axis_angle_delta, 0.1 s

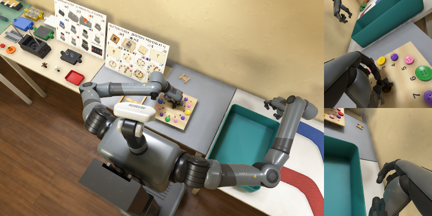R 610 -444 147, -1 -1 -100, 60 80 -1, 18, tips 17 22 108, 26 70 109, 6 44 75, -13 40 66. L 451 51 77, 0 0 -100, -26 97 0, 3, tips 16 -32 107, 25 -57 109, 6 -44 66, -13 -42 59. Base. Camera -119 -221 1283, 38 24 -89, 48 -88 -4

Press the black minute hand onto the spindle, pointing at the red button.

right position: 0.0 0.0 0.0; gripper: 1.9; thumb: 0.0 0.0 0.0; index: 0.0 0.0 0.0; middle: 0.0 0.0 0.0; ring: 0.0 0.0 -0.1
left position: 0.0 0.0 -0.9; rotation: 0.29 0.37 -0.88 0.2; gripper: 0.0; thumb: 0.1 -0.3 -0.1; index: 0.0 0.4 -0.2; middle: 0.0 0.0 0.0; ring: 0.0 0.0 0.0
base: 0.0 0.0 0.0
